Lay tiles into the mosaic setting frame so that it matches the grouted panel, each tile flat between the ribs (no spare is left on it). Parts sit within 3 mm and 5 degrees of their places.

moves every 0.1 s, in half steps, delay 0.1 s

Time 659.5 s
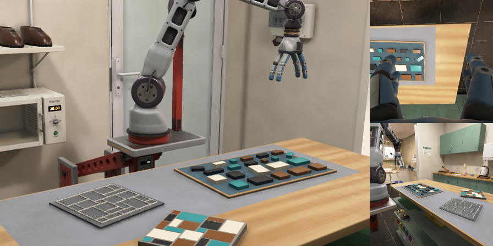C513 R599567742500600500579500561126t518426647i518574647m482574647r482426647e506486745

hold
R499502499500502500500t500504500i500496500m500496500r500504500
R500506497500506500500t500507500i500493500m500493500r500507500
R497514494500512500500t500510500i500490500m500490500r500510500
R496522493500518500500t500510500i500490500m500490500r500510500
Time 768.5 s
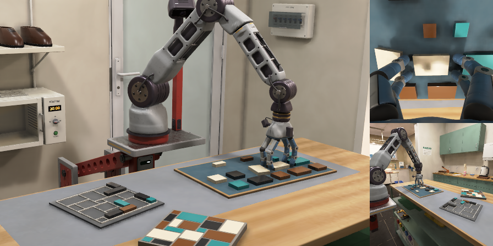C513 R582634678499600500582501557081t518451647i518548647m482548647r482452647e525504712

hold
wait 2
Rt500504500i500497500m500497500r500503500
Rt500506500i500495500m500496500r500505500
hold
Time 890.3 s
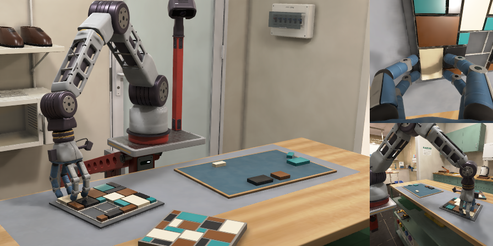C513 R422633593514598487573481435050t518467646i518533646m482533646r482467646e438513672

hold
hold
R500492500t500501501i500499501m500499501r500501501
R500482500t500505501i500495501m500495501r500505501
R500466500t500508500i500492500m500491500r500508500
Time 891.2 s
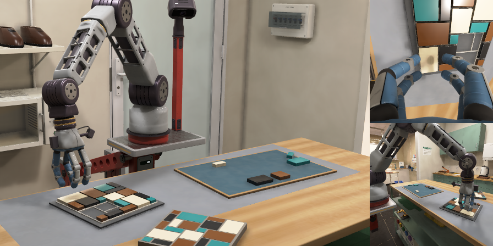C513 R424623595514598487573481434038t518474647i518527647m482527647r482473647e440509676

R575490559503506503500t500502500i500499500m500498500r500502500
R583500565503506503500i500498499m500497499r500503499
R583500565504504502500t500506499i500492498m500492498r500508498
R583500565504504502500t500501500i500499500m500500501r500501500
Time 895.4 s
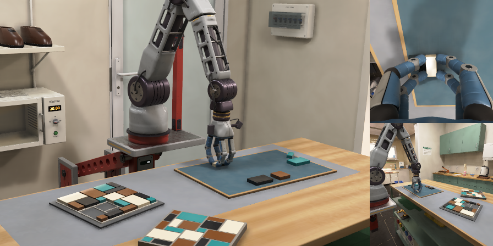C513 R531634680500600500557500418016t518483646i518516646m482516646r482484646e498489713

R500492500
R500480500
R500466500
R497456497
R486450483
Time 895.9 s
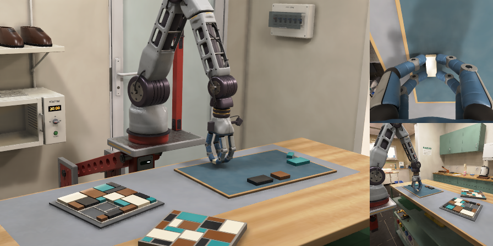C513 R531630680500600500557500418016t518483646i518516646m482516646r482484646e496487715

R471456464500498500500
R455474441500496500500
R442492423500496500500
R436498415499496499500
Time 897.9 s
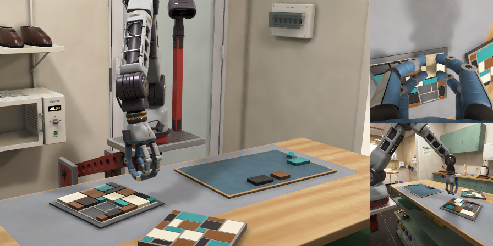C513 R469620598516597484568477431016t518484646i518516646m482516646r482484646e461501680

R436500417494496497500
R441504426494496497500
R452514438496496496500
R470528462
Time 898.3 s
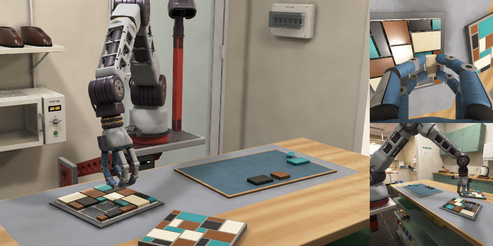C513 R456620581520596482570473434016t518484646i518516646m482516646r482484646e454510670

R488538484
R497532497497500500500
R499524499
R500518500
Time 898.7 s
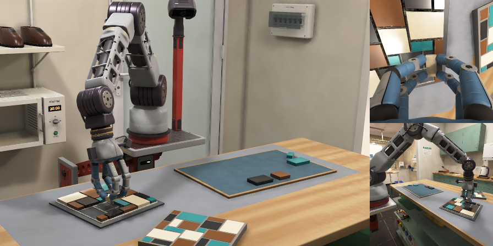C513 R453627578521596481570472435016t518484646i518516646m482516646r482484646e452514667

R500518500
R500516500
R500514500
R501510501
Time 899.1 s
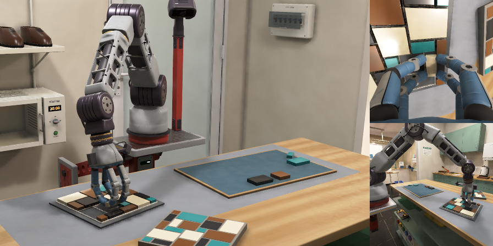C513 R453631577521596481570472435016t518484646i518516646m482516646r482484646e452516666

R500506500
R500504500
hold
hold
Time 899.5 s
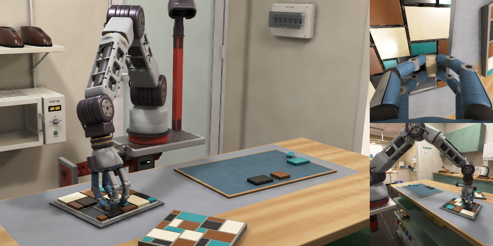C513 R453632578521596481570472435016t518484646i518516646m482516646r482484646e452517665

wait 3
R500502500
R500504500
R500506500
R500504500
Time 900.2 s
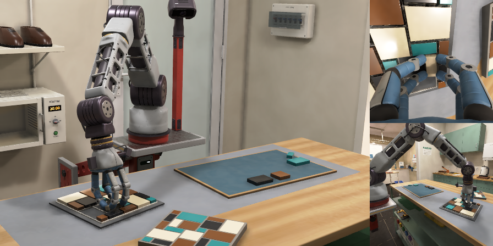C513 R453633578521596481570472435016t518484646i518516646m482516646r482484646e452517665

hold
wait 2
R500502500
hold
hold
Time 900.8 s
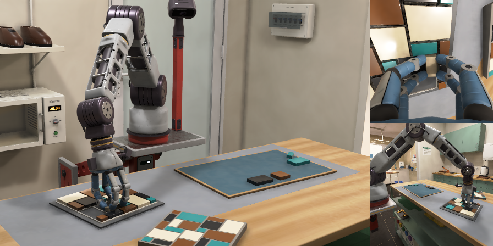C513 R453633578521596481570472435016t518484646i518516646m482516646r482484646e452517665

hold
Rt500504499i500494498m500494498r500506498
Rt501500500i500499500m500499500r500501500
Rt500499500i500501500m500501500r500499500
hold
Rt500499500i500501500m500501500r500499500
Rt500499500i500501500m500501500r500499500
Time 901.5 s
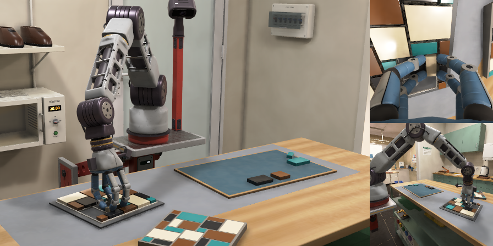C513 R453633578521596481570472435019t518482646i518518646m482518646r482483646e452517665

Rt500497500i500502500m500502500r500498500
Ri500503500
Rt500497500i500502500
Ri500501500
hold
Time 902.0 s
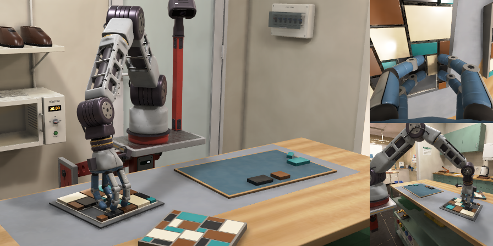C513 R453633578521596481570472435025t518479646i518520646m482520646r482481646e452517665

hold
R500496500
R500490500
R500482500
R499478499t500501500i500501500r500499500
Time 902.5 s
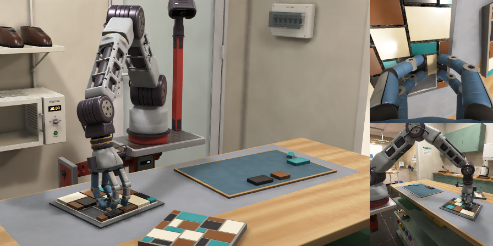C513 R453631578521596481570472435026t518479646i518520646m482520646r482481646e452516666

R499478499t500500501m500501500r500498500
R500484500
R501492501i500501500m500502500
Rr500499500
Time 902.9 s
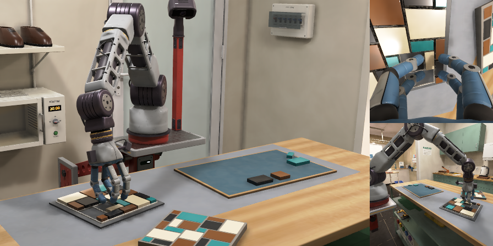C513 R453628577521596481570472435026t518479647i518521646m482521646r482479646e452515667

R500500500
hold
R500498500t500498500i500502500m500501501r500498500
R500490500t500495500i500505500m500505501r500495500
R500482500t500491500i500509500m500508500r500492500
R506470503500498500500t500489500i500511500m500511500r500489500
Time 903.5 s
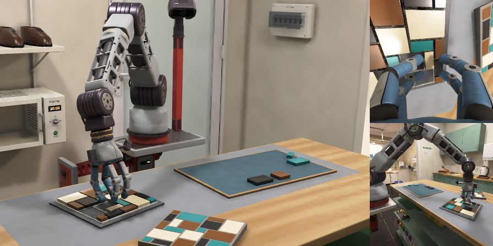C513 R453627577521596481570472435033t518476647i518524646m482524647r482476647e452514668

R515464510500496500500t500490500i500510500m500510500r500490500
R537472522500488500500i500507500
R560488534501482501500m500504500r500496500
R579496546503476503500
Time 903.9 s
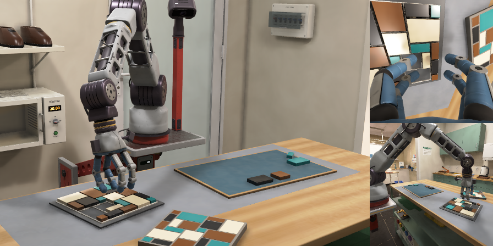C513 R457621580521596481573472438053t518465647i518534646m482534647r482466647e454510671

R587500552503472503500
R592502554503472503500
R592500554504472504500
R592500554504472507500
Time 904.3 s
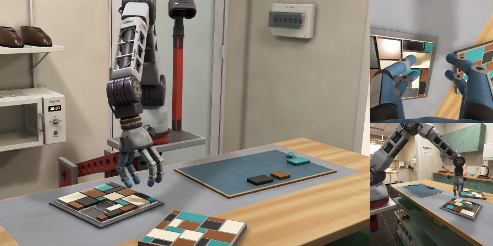C513 R475621591522597487584474452055t518464647i518536646m482536647r482464647e463505676

R592500554504472507500
R592500554504472507500
R590500552504472507500
R592502551503472509500
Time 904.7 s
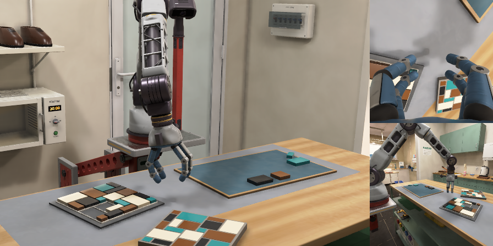C513 R497621604518598494594481473055t518464647i518536646m482536647r482464647e476501682

R593500552503472509500
R593498552503472509500
R592500554503472509500
R593502555500472508500
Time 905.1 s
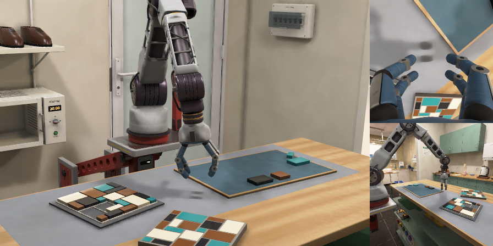C513 R516621615512599499599488493055t518464647i518536646m482536647r482464647e487499686

R595502554500472508500
R595502554500472508500
R593504552501472507500
R592502554500472506500
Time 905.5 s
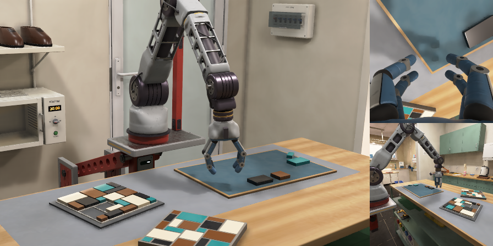C513 R534621626506600500599494511055t518464647i518536646m482536647r482464647e495499690

R592502554500472506500
R593500555498472504500
R593500555498472504500
R590500555499472501500
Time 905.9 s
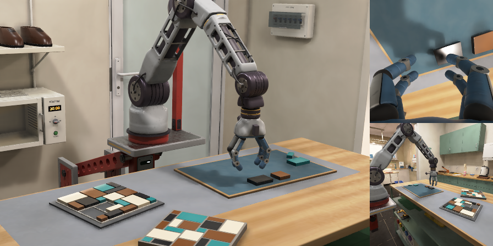C513 R554622637501600500595499531055t518464647i518536646m482536647r482464647e506501695

R590502552500474500500
R586504551500474500500
R581512548500476500500
R553532533500484500500
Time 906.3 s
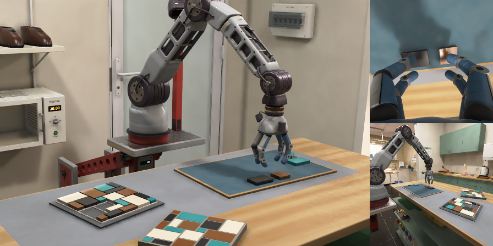C513 R573622649500600500587501550055t518464647i518536646m482536647r482464647e516503700

R526550514501492499500
R507550504
R501540501
R500524500
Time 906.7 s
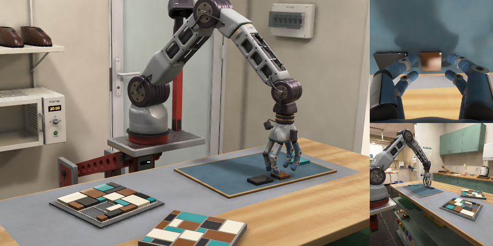C513 R580630653500600500583500556056t518464647i518536646m482536647r482464647e523509699

R500514500
hold
hold
hold
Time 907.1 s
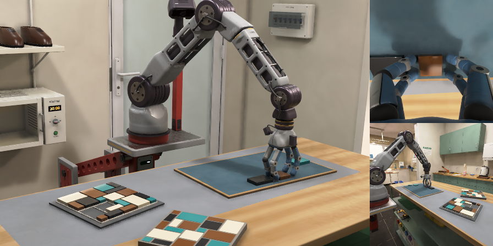C513 R580634653500600500583500556055t518464647i518536646m482536647r482464647e524510699

Rt500502500i500498500m500498500r500502500
Rt500505500i500495500m500495500r500505500
Rt500505500
Rt500506500i500495500m500495500r500505500
Rt500505500i500495500m500495500r500505500
Rt500504499i500496499m500495499r500505499
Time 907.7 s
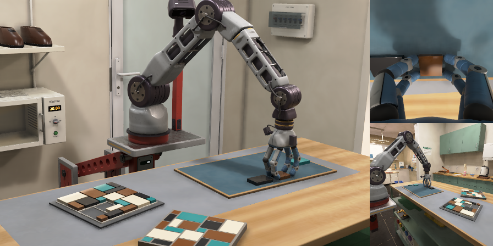C513 R580634653500600500583500556045t518470647i518531647m482531647r482469647e524510699

Rt500507498i500489498m500489498r500511498
Rt500512496i500483495m500483495r500516495
Ri500482495m500483495r500517495
hold
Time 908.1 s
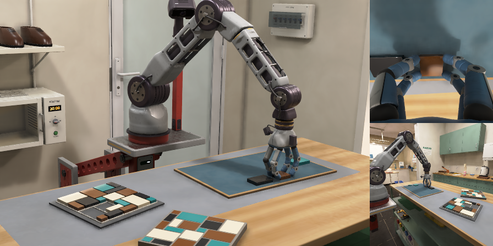C513 R580634653500600500583500556041t518472646i518529646m482529646r482472646e524510699

hold
R500492500r500515496
R500480500
R499464501
R496454498
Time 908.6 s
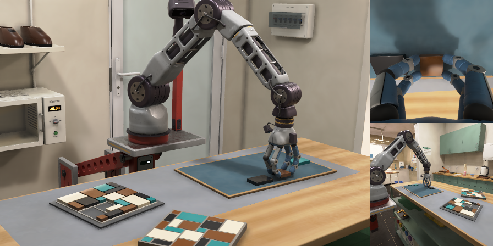C513 R580631653500600500583500556041t518472646i518529646m482529646r482472646e523509699

R479452489500498500500
R460458478
R433472464500496500500
R415488453
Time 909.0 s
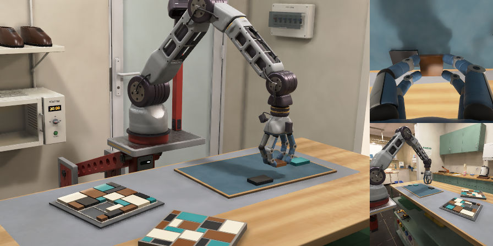C513 R574622650500600500582500557041t518472646i518529646m482529646r482472646e518504701

R405498449500496500500
R407498450501494499500
R407498450501494499500
R407498450501496499500
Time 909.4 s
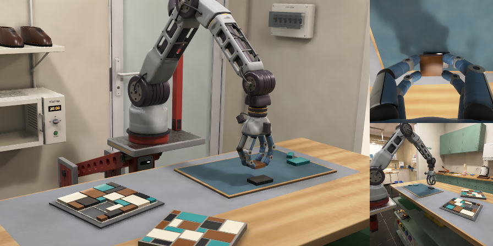C513 R552621638502600501579498561041t518472646i518529646m482529646r482472646e505500696

R408498449501496499500
R408498449501494499500
R407496450503494497500
R407496450503496497500
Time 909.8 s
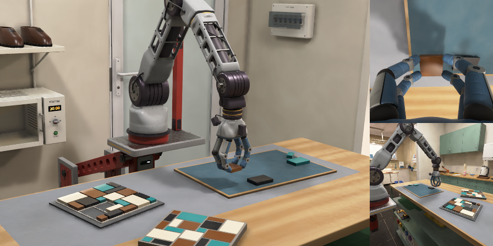C513 R532621628504600503577495564041t518472646i518529646m482529646r482472646e495499691

R405498449503496497500
R405498449503494497500
R404500450503496497500
R405500449503496497500
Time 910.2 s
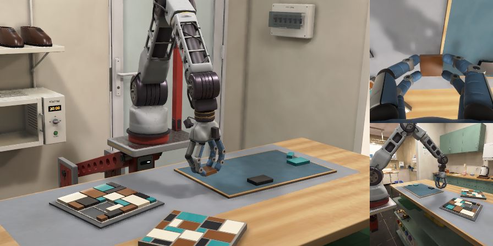C513 R515620618506600505575492566041t518472646i518529646m482529646r482472646e487500686

R405500449503496497500
R407498448503494497500
R405498449504494496500
R405498449504496496500
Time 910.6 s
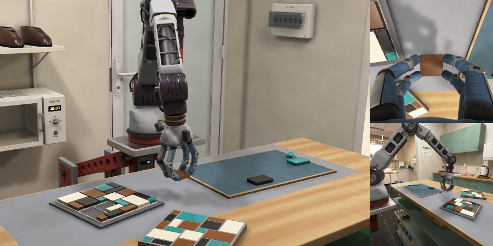C513 R492620606509599509571488569041t518472646i518529646m482529646r482472646e475504677

R407500450503496497500
R408500452503496497500
R407500450503494497500
R405500449
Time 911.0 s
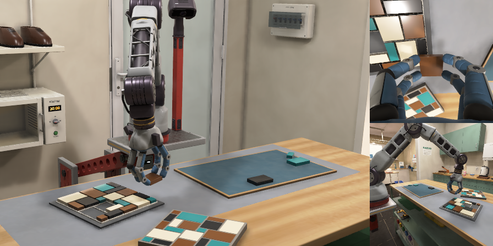C513 R474620596511599511569484570041t518472646i518529646m482529646r482472646e467509672

R405500449501496499500
R408500452501494499500
R418504456501494499500
R432510465
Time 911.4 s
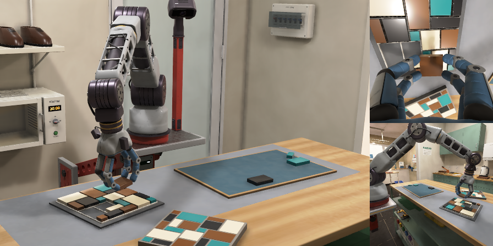C513 R453620585512598513566482573041t518472646i518529646m482528646r482472646e455520662

R457524477
R479536489500500500500
R494534497
R499524501
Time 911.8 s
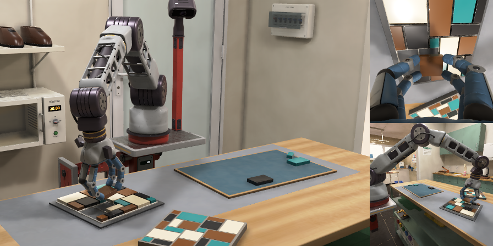C513 R447626582513598514565481573041t518472646i518529646m482528646r482472646e452525659

R501518501
R501516499
R501514499
R500512500
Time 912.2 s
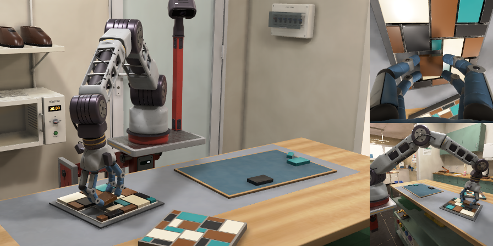C513 R447630582513598514565481573041t518472646i518529646m482528646r482472646e451527657

R500510500
R500508500
hold
hold
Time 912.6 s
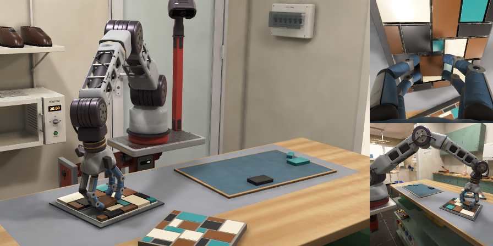C513 R447632582513598514565481573041t518472646i518529646m482528646r482472646e451528657

hold
R499502501
R499504501500498500500
hold
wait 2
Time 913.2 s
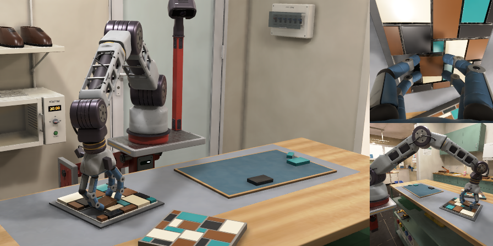C513 R447632582512598514565481574041t518472646i518529646m482528646r482472646e451528657

hold
R500502500
hold
R499504501
hold
R500502500
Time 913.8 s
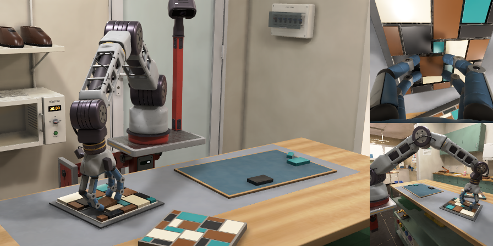C513 R446633582512598514565481574041t518472646i518529646m482528646r482472646e451528657

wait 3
R500502500t500505499i500491498m500492498r500508498
Rt500499500i500499500m500499500r500501500
Ri500501500m500501500r500499500
hold
